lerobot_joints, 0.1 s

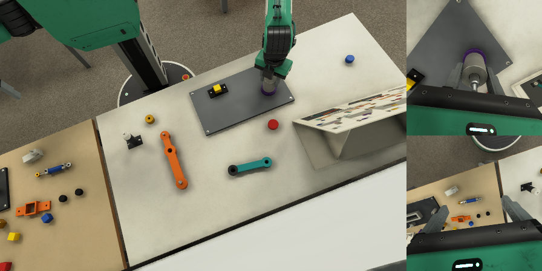R joints 112 64 -78 126 118 -109 67, 399 -290 320, 0 0 -100, 0 100 0, 110. L joints 83 90 -89 110 88 -84 -26, 445 547 77, 1 0 -100, 71 71 1, 46. Torso joints 562. Camera 899 310 891, -36 -5 -93, 23 96 -14
{"right_j1.pos": 112.2, "right_j2.pos": 64.5, "right_j3.pos": -78.1, "right_j4.pos": 125.6, "right_j5.pos": 117.6, "right_j6.pos": -109.4, "right_j7.pos": 67.0, "right_grip.pos": 100, "left_j1.pos": 83.1, "left_j2.pos": 90.5, "left_j3.pos": -88.6, "left_j4.pos": 109.8, "left_j5.pos": 87.9, "left_j6.pos": -84.2, "left_j7.pos": -25.6, "left_grip.pos": 41, "t1.pos": 562.2}

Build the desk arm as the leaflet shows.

{"right_j1.pos": 112.3, "right_j2.pos": 64.5, "right_j3.pos": -78.1, "right_j4.pos": 125.7, "right_j5.pos": 117.7, "right_j6.pos": -109.4, "right_j7.pos": 67.0, "right_grip.pos": 100, "left_j1.pos": 82.9, "left_j2.pos": 90.6, "left_j3.pos": -88.8, "left_j4.pos": 110.0, "left_j5.pos": 87.8, "left_j6.pos": -84.0, "left_j7.pos": -25.7, "left_grip.pos": 32, "t1.pos": 562.3}
